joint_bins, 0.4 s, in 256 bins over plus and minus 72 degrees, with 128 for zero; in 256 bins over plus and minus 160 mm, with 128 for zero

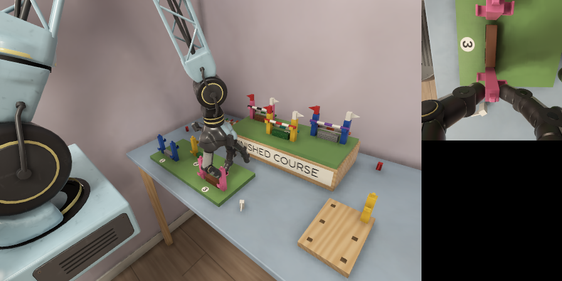R joints -11 27 -15 138 32 14 -32, 495 -13 106, 5 1 -100, 100 -2 5, 15, tips 0 -20 175, 30 94 176, 0 18 178, -30 95 176. Torso joints 500. Base. Camera 114 -432 544, 56 66 -50, 72 -69 -12

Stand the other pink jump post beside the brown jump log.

125 125 124 128 125 131 131 36 128 123 128 128 132 126 128 133 128 128 131 126 128 128 128 128
